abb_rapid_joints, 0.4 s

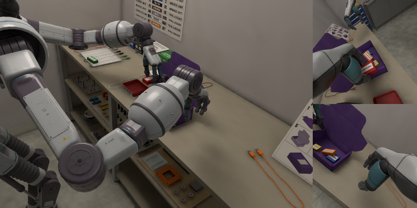R joints 27 69 9 107 72 -71 2, 635 -550 1031, 0 0 -100, 98 21 0, 60, tips 22 18 153, 29 98 155, 6 98 155. L joints 86 16 -60 91 77 -76 -23, 687 -163 1000, 0 0 -100, -6 100 0, 39, tips 21 -29 153, 30 -87 155, 6 -88 154. Torso joints 479. Base. Camera -47 -1167 1697, 50 65 -57, 81 -58 6
T_ROB_R: MoveAbsJ [27.0,69.1,9.4,107.4,72.2,-71.3,1.8], vmax, fine, tool0;
T_ROB_R: g_MoveTo 59.8;
T_ROB_R: Set_thumb [21.5,18.1,153.3];
T_ROB_R: Set_index [29.4,98.0,154.9];
T_ROB_R: Set_middle [5.7,98.5,155.0];
T_ROB_L: MoveAbsJ [85.5,15.9,-59.6,91.3,76.6,-76.5,-22.7], vmax, fine, tool0;
T_ROB_L: g_MoveTo 38.7;
T_ROB_L: Set_thumb [20.6,-28.5,153.4];
T_ROB_L: Set_index [30.1,-87.2,154.6];
T_ROB_L: Set_middle [5.6,-88.0,154.4];
Set_torso [479.1];
Set_base [0.0,0.0,0.0];

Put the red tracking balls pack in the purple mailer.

T_ROB_R: MoveAbsJ [26.9,69.1,9.6,107.5,72.2,-71.2,1.8], vmax, fine, tool0;
T_ROB_R: Set_thumb [21.5,17.7,153.3];
T_ROB_R: Set_index [29.4,97.4,154.9];
T_ROB_R: Set_middle [5.6,98.3,154.9];
T_ROB_L: MoveAbsJ [87.5,5.9,-60.9,76.6,76.5,-74.6,-30.4], vmax, fine, tool0;
T_ROB_L: g_MoveTo 23.7;
T_ROB_L: Set_thumb [21.3,-42.7,150.9];
T_ROB_L: Set_index [29.9,-78.4,152.7];
T_ROB_L: Set_middle [5.8,-83.1,153.2];
Set_base [-0.1,-0.1,0.0];
